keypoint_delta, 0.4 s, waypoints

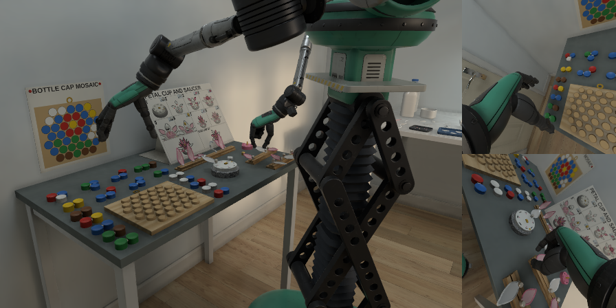R 109 382 1224, -7 99 15, -100 -7 2, 10, tips 15 29 124, 16 64 126, 6 43 74, -10 40 66, -22 39 60. L -249 229 814, 0 100 0, 99 0 11, 96, tips 15 12 123, 21 -106 124, 4 -106 125, -13 -107 122, -28 -104 102. Base. Camera 476, 0 32 95, 100 -1 0

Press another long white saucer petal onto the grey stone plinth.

R547507518480499509486499482t500501500i500500500m500500500r500500500l500500500 L499501500501500500501500500 B500500500
